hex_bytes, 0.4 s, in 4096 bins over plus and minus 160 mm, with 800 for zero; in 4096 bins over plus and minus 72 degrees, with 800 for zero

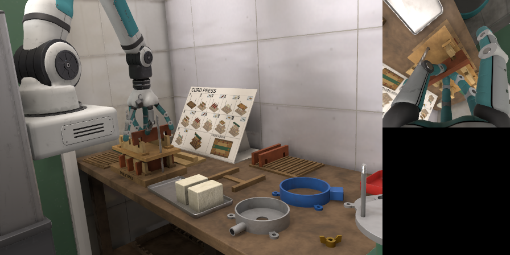R -182 249 1168, -5 100 8, -60 -9 79, 8, tips 0 -13 146, 90 -29 145, 6 9 146, -7 10 145, -89 -29 145. Base. Camera 423, -2 21 98, 100 9 0

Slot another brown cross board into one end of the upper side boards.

8037E2927800800800FFF800800800800800800800800800800800800800800800800800800
